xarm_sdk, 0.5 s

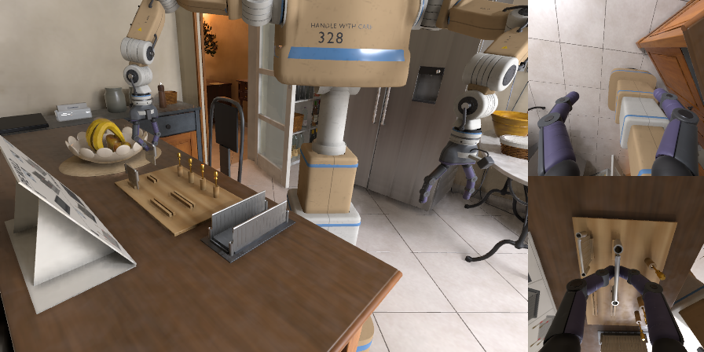R 53 -652 140, 0 0 -100, -67 74 0, 0, tips 0 -7 146, 0 7 146. L 398 203 131, 0 0 -100, 13 -99 0, 113, tips 0 65 146, 0 -65 147. Base. Camera 1036 -315 481, -91 6 -42, 6 100 3
right.set_servo_cartesian([52.9, -651.7, 139.7, -180.0, 0.0, -137.9])
right.set_gripper_position(0)
right.move_thumb(0.0, -6.7, 145.6)
right.move_index(0.0, 6.9, 146.3)
left.set_servo_cartesian([397.8, 203.0, 130.9, -179.9, -0.2, 7.7])
left.set_gripper_position(760)
left.move_thumb(0.0, 64.8, 145.8)
left.move_index(0.0, -64.5, 146.5)
base.move(0.0, 0.0, 0.0)

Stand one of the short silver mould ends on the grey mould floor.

right.set_servo_cartesian([111.5, -622.3, 147.6, -180.0, 0.0, -137.9])
right.move_thumb(0.0, 8.4, 137.7)
right.move_index(0.0, -15.2, 133.7)
left.set_servo_cartesian([397.9, 202.8, 130.9, -180.0, -0.2, 7.7])
left.set_gripper_position(758)
left.move_index(0.0, -64.3, 146.6)
base.move(0.0, 0.1, 0.0)
